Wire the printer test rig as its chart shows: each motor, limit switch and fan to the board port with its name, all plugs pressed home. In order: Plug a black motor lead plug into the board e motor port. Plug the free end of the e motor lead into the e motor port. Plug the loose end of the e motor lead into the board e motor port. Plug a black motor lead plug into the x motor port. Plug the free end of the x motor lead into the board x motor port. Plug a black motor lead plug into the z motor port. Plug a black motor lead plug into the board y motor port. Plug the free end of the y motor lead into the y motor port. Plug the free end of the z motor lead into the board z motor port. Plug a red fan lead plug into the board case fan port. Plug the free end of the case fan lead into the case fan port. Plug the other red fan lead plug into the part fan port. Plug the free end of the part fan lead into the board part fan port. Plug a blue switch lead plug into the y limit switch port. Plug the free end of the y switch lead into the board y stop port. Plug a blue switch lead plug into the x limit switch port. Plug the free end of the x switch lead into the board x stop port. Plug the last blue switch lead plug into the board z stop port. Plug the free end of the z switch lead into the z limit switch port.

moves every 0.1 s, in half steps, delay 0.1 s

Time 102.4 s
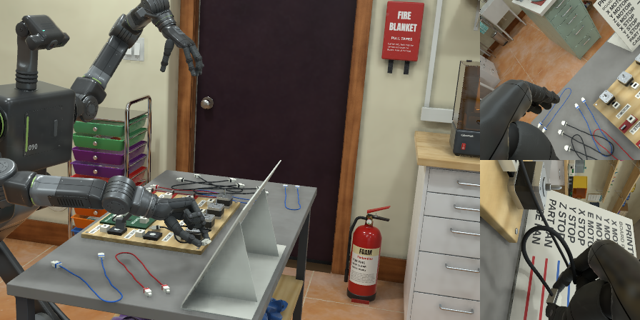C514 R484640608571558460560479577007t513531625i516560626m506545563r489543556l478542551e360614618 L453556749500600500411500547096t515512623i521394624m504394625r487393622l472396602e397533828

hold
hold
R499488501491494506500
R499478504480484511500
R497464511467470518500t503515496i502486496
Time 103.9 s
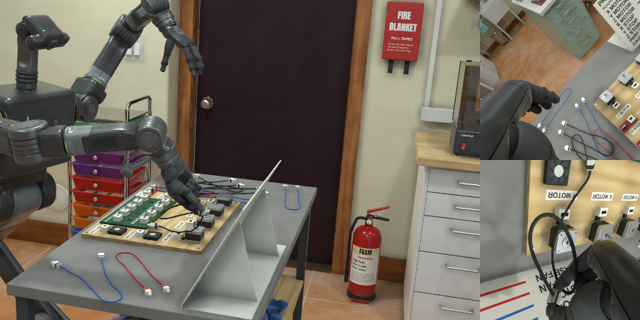C514 R480626625574558468480566573006t513532625i515560626m506545563r489543556l478542551e376590630 L453556750500600500411500547096t515512623i521394624m504394625r487393622l472396602e397533828

R485492562447452523500
R485496562447452523500
R483498561446454522500t504524491i504477490
R483500561446452522500t504522492i504479492
R483500561445452520500t504524491i502477490
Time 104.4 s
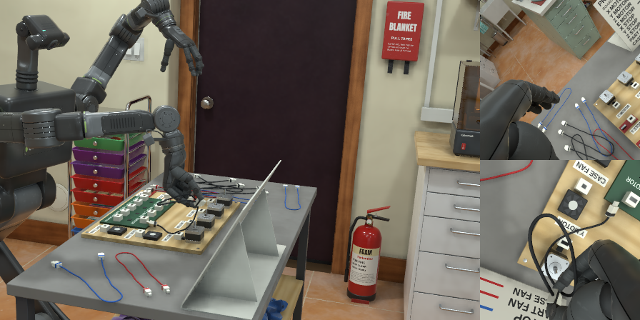C514 R477625639575559471447581526006t513532625i515560626m506545563r489543556l478542551e381583638 L453556750500600500411500547096t515512623i521394624m504394625r487393622l472396602e397533828

R485502556445452520500t507525491i497476489
R485506554445452520500
R486508552445452520500i493480490
R486510549445452518500t512523492i500475489
R488514542445452518500
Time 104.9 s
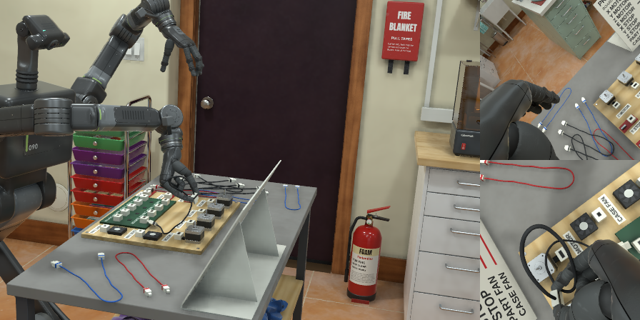C514 R474627655577559475436564456003t505534623i516559626m506545563r489543556l478542551e385577646 L453556750500600500411500547096t515512623i521394624m504394625r487393622l472396602e397533827

R488518537445452518500
R490526532445452518500
R490530527443452516500e508522509
R491538520449456513500e509542497
R493542513457462511500e509542497
